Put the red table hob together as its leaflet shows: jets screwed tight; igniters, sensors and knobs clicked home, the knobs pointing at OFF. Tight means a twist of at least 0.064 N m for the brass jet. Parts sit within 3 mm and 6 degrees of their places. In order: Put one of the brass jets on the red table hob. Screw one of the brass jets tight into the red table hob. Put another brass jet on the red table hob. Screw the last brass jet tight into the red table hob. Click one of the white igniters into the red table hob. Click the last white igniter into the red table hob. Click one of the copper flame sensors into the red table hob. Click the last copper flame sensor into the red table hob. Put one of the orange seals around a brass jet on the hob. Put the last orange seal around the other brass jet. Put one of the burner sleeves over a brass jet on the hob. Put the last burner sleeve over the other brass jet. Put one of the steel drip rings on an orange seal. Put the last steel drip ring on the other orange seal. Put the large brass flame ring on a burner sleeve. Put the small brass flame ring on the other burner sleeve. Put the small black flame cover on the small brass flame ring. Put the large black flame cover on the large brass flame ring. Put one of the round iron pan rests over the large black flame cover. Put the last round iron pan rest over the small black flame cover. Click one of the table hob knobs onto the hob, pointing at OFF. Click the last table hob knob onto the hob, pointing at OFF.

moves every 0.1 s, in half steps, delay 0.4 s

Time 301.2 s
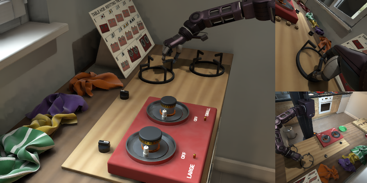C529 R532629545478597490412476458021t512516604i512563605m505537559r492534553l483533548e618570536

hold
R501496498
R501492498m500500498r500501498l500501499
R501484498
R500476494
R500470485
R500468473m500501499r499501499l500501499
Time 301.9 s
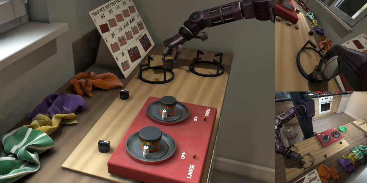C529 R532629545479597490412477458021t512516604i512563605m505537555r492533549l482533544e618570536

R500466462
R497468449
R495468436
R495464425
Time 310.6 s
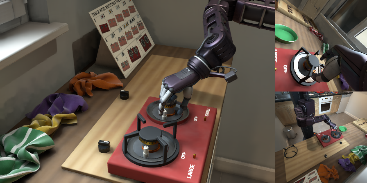C529 R521607416477597491412476458029t513511605i513568605m505537562r492534555l482533550e566559495

B501511431
B501512426
B501512425
B501511427
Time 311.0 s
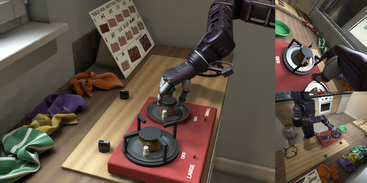C529 R522607428476597494408476469029t513510605i513568605m505537562r492534555l482533550e574559501

B501510434
B501509443
B501507454
B501505468
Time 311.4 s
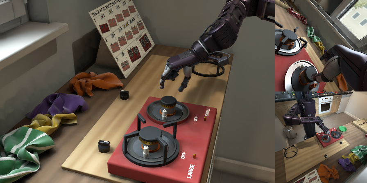C529 R526607451476597499404476489029t513510605i513568605m505537562r492534555l482533550e592559511

B500502484
hold
hold
hold
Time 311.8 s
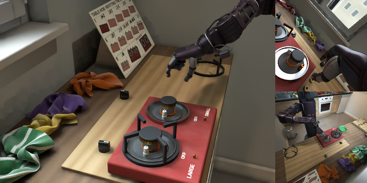C529 R532607467476597503403476504029t513510605i513568605m505537562r492534555l482533550e608559516

R503494503
R509488511500498500500t500497500i500503500
R521490532500496500500
R532498550500494500500i500503500
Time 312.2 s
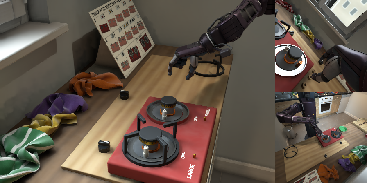C529 R533607469476597503403476506029t513511605i513568605m505537562r492534555l482533550e611559517

R544506573500492500500
R554510589500488500500e599502544
R557512596500486500500
R558512594500484500500
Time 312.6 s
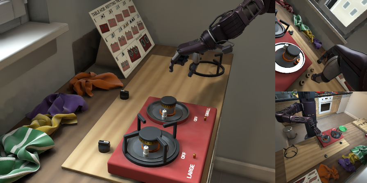C529 R535606473476597503403476504032t513508605i513570605m505537562r492534555l482533550e614559519

R554514593500484500500
R554514593499484497500
R554514593499482497500
R556514594501480498500
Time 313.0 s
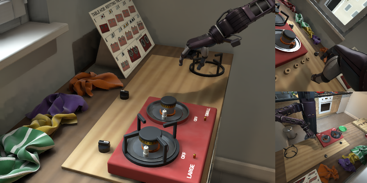C529 R545608491475597501403475496033t513508605i513571605m505537562r492534555l482533550e632559527

R554512593500480500500
R554508595500482500500
R556510595500480500500
R557512596500480500500
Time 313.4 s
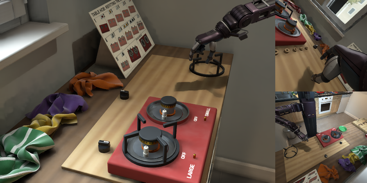C529 R557611509476597497404476485033t513508605i513571605m505537562r492534555l482533550e651560530

R557514596500480500500e522518497
R556512594500482500500e511510499
R556512594500484500500e498508499
R554512593500486500500
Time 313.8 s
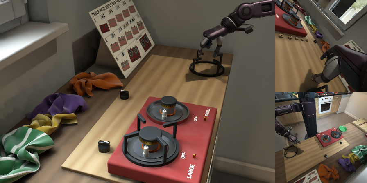C529 R568613528477597494407476473033t513508605i513571605m505537562r492534555l482533550e663564530

R549516585503488499500
R541524570503490499500
R527528546
R516526528
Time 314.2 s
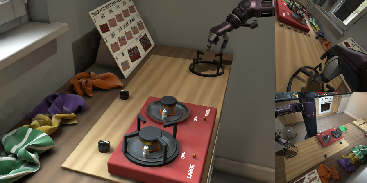C529 R579616548477597490411475463033t513508605i513571605m505537562r492534555l482533550e666567530

R506516513
R503506503
hold
hold
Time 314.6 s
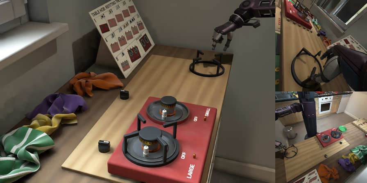C529 R587621560478597489413475458033t513508605i513571605m505536562r492534555l482533550e661570531

R499510496500498500500
R499520496
R497526497
R499524497
R499518497e494518500
